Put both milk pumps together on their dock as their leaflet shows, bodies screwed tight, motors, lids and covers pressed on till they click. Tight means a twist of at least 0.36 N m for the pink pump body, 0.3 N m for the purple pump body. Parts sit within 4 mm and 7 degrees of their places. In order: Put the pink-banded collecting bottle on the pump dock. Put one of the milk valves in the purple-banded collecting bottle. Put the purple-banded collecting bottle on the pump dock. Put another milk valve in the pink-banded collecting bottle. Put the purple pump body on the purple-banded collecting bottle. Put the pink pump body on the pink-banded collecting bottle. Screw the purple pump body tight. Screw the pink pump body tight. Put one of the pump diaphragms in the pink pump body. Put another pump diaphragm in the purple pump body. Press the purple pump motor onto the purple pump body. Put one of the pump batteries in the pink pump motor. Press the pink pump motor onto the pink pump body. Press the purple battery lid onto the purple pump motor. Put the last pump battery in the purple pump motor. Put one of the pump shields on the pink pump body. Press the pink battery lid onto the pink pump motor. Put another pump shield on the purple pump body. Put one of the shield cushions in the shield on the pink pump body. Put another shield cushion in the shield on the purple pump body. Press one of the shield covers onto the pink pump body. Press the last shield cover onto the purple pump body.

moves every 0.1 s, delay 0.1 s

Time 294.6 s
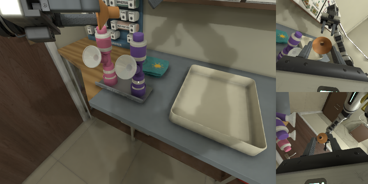C543 R508509328428550451522450416044e591508304 L477517323592511537538450422061e380535253 E485543

R500500500 L474530519494480518500
L473531521494479518500e495462485
L472531520494478518500e500463490
L471531519494478519500e503471496
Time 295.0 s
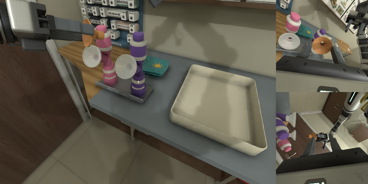C543 R508508328428550451522449416044e591508304 L465530332569538561572460444061e377519247 E485543

L471530518494478518500
L474527517495480516500
L480520513496485513500
L487513508498490508500
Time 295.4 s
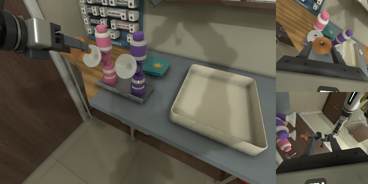C543 R508508328428550451522450416044e591508304 L454541339539556573592476470061e380513249 E485543

L494505503
hold
L500500500500500500500
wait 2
L501501501
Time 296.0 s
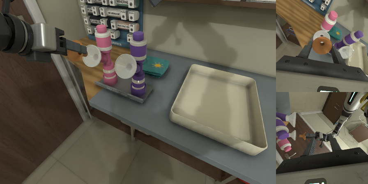C543 R508508328428550451522450416044e591508304 L453543340534557575594479473061e381512250 E485543

L502502503500499500500
L502503504
L502503504
L502503504501500501500
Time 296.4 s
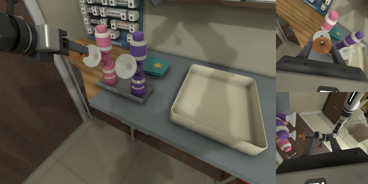C543 R508508328428550451522450416044e591508304 L453544341533557575594479474061e381513252 E485543

L502503504
L502503504500499500500
L502503504
L502503504
